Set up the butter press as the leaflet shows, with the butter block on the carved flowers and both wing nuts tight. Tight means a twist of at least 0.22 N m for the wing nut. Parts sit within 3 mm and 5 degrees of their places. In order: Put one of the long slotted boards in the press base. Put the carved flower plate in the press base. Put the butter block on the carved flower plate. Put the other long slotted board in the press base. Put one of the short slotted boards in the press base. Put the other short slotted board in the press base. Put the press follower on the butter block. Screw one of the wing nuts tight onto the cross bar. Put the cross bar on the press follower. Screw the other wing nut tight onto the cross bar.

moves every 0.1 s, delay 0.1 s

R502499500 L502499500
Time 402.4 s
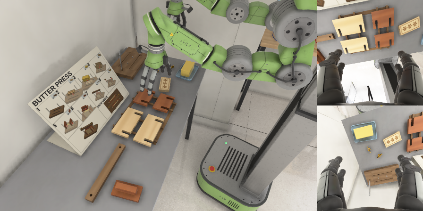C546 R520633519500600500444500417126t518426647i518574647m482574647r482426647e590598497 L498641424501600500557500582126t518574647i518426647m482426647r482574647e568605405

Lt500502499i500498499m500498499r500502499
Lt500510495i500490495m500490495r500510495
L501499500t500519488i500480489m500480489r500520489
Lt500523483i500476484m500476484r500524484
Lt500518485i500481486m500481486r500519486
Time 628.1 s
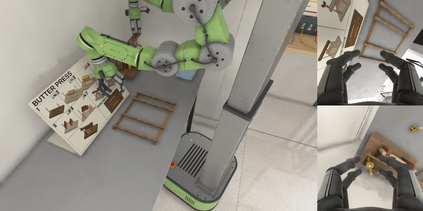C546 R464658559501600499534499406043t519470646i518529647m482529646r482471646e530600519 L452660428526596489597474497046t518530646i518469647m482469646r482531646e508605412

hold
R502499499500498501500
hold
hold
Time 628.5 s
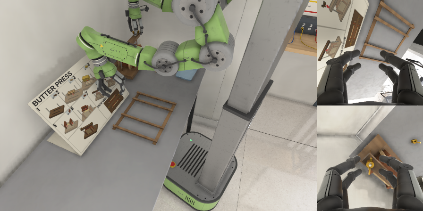C546 R465657559500600500544500410043t519470646i518529647m482529646r482471646e531600519 L451660428526596489597474497046t518530646i518469647m482469646r482531646e508605412

hold
hold
R501500499
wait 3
Rt500504500i500495500m500495500r500504500
hold
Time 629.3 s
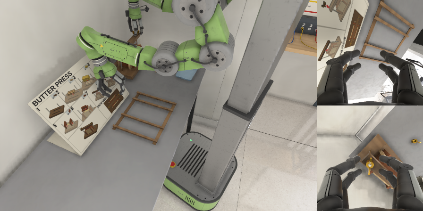C546 R465658559500600500544500410042t519471646i518528647m482528646r482471646e531600519 L452660428526596489597474497046t518530646i518469647m482469646r482531646e508605412

Rt500504500i500495500r500504500
Rt500504500i500495500m500495500r500504500
Rt500504500i500495500m500496500r500504500
Rt500504500i500495500m500496500r500504500
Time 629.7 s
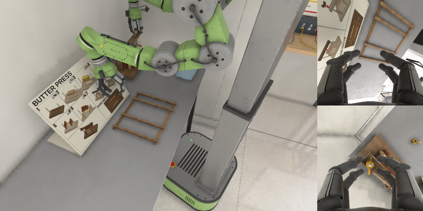C546 R465658559500600500544500410029t519477646i518522647m482522646r482477646e531600519 L452660428526596489597474497046t518530646i518469647m482469646r482531646e508605412

Rt500504500i500495500m500496500r500504500
Rt500504500i500495500m500496500r500504500
Rt500504500i500495500m500496500r500504500
Rt500504500i500495500m500496500r500504500
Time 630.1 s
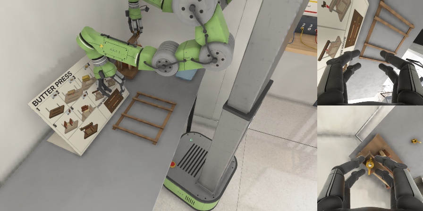C546 R465658559500600500544500410019t519482646i518516647m482518646r482481646e531600519 L452660428526596489597474497046t518530646i518469647m482469646r482531646e508605412

Rt500504500i500495500m500496500r500504500
Rt500504500i500495500m500496500r500504500
Rt500504500i500495500m500495500r500504500
Rt500504500i500495500m500495500r500504500
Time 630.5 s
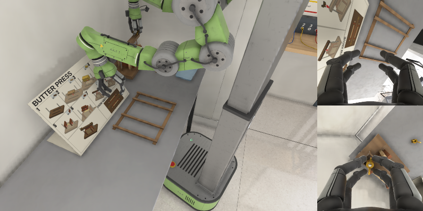C546 R465658559500600500544500410008t519487646i518511647m482513646r482486646e531600519 L452660428526596489597474497046t518530646i518469647m482469646r482531646e508605412

Rt500504500i500500499m500495500r500504500
Rt500504500i500500499m500495500r500504500
Rt500504500m500495500r500499500
Rt500504500m500495500
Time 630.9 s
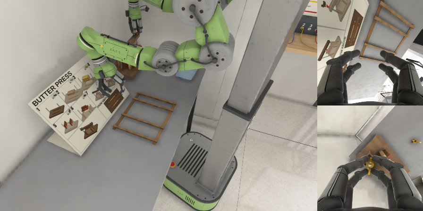C546 R465658559500600500544500410004t519492646i518512647m482507647r482488647e531600519 L451660428526596489597474497046t518530646i518469647m482469646r482531646e508605412

Rt500504500i500499500
Rt500510494i500483492m500484491r500518492
Rt500521486i500467480m500469478r500534480
Rt500529479i500458468m500460466r500543469
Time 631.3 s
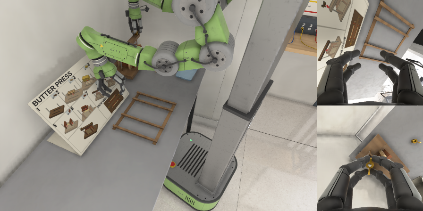C546 R465658559500600500544500410000t519495645i518509646m482504645r482490645e531600519 L451660428526596489597474497046t518530646i518469647m482469646r482531646e508605412

R501499500500504500500t500528481i500460470m500461469r500541471
R501500500500512500500
R501500500500521500500m500461469
R501500500500529500500
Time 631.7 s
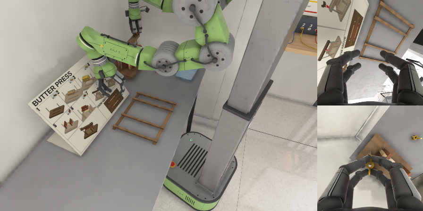C546 R464658559500600500528500404000t519495645i518508645m482504645r482491645e531601519 L452660428525596489597474497046t518530646i518469647m482469646r482531646e508605412

R501500500500526500500
R501500500500514500500
hold
hold
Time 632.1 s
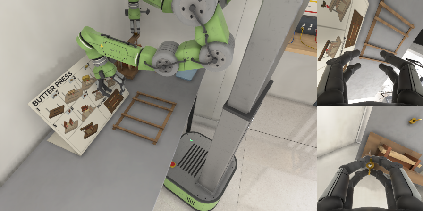C546 R464658559500600500504500400000t519495645i518508645m482504645r482491645e531601519 L452660428526596489597474497046t518530646i518469647m482469646r482531646e508605412

R502500500500519500500
R502500500500538500500
R502500500500546500500
R502500500500544500500
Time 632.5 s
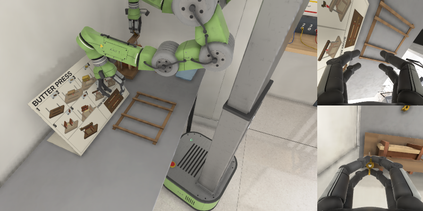C546 R464658559500600500462500408000t519495645i518508645m482504645r482491645e531602519 L451660428526596489597474497046t518530646i518469647m482469646r482531646e508605412

R502500500500529500500
hold
hold
hold
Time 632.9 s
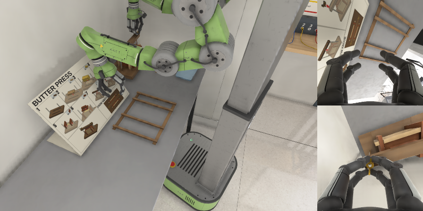C546 R464658559500600500439500420000t519495645i518508645m482504645r482491645e531603519 L451660428526596489597474497046t518530646i518469647m482469646r482531646e508605412

R502500500500519500500
R502500500500539500500
R502500500500547500500
R502499500500545500500
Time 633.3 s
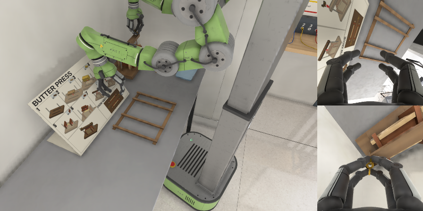C546 R464658560500600500411500454000t519495645i518508645m482504645r482491645e531603519 L451660428526596489597474497046t518530646i518469647m482469646r482531646e508605412

R502499500500528500500
R502499500500510500500
hold
hold
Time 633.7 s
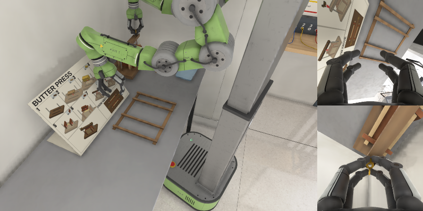C546 R464658560500600500403500478000t519495645i518509645m482504645r482491645e530603519 L451660428526596489597474497046t518530646i518469647m482469646r482531646e508605412

R502499500500519500500
R502499500500539500500
R502499500500547500500
R502499500500545500500
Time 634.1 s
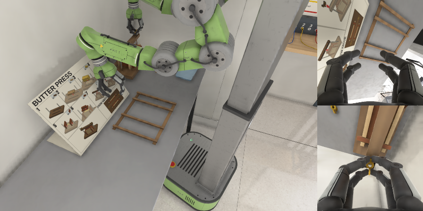C546 R465658560500600500402500522000t519495645i518508645m482504645r482491645e530604519 L451660428526596489597474497046t518530646i518469647m482469646r482531646e508605411

R502499500500528501500
R502499500500511501500
hold
hold
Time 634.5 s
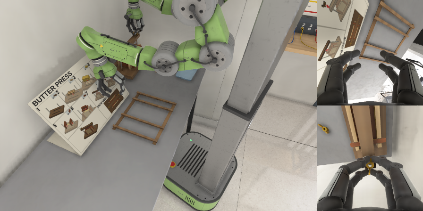C546 R465658560499600500411499546000t519495645i518508645m482504645r482491645e530604519 L451660428526596489597474497046t518530646i518469647m482469646r482531646e508605411

R502499500500517500500
R502499500500536500500
R502499500500544500500
R502499500500541500500
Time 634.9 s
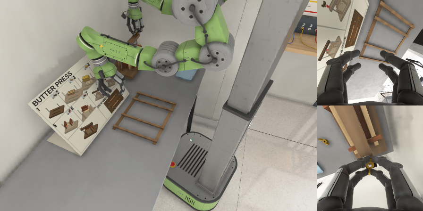C546 R465658560500600500437500578000t519495645i518508645m482504645r482491645e530604519 L451660428526596489597474497046t518530646i518469647m482469646r482531646e508605411

R502499500500526500500
hold
R502499500500502500500
hold
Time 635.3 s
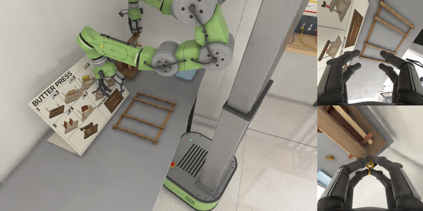C546 R465658560500600500457500590000t519495645i518508645m482504645r482491645e530604519 L451660428526596489597474497046t518530646i518469647m482469646r482531646e508605411

hold
Rt499521487i500468480m500469479r500532481
Rt500508496i500488495m500488494r500512495
Rt500499500i500501500m500500501r500500501
Rt500499500m500501500r500499500
Rt500499500i500501500m500501500r500499500
Rt500498499i500501499m500501499r500499499
R502500499t500494500i500505500m500507500r500495500
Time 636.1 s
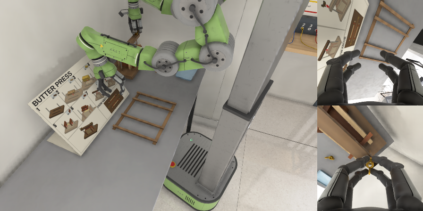C546 R465658560500600500457500590003t519493645i518511646m482507646r482488646e530604519 L451660428526596489597474497046t518530646i518469647m482469646r482531646e508605412

Rt500485500i500513500m500517499r500487500
Rt500482501i500517501m500520500r500482500
Rt500485501i500514501m500517501r500485501
Rr500493501
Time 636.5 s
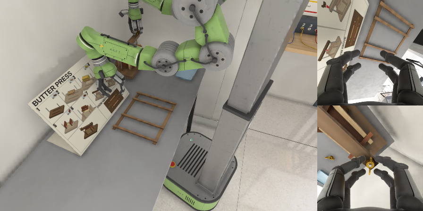C546 R465658560500600500457500590032t519476646i518524646m482523646r482475646e530604519 L452660428526596489597474497046t518530646i518469647m482469646r482531646e508605412

R501499500
R501499500500499501500
R501499500500492501500
R501498500500483500500
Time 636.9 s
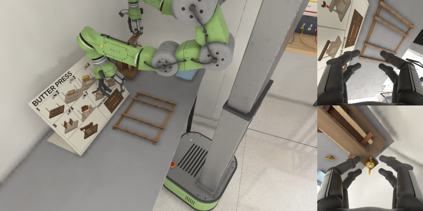C546 R465658560500600500455500589042t519471646i518529647m482529647r482470647e530605519 L451660428526596489597474497046t518530646i518469647m482469646r482531646e508605412

R501498499500468500500
R501498499500455500500
R502500499500449500500
R501499500500448500500
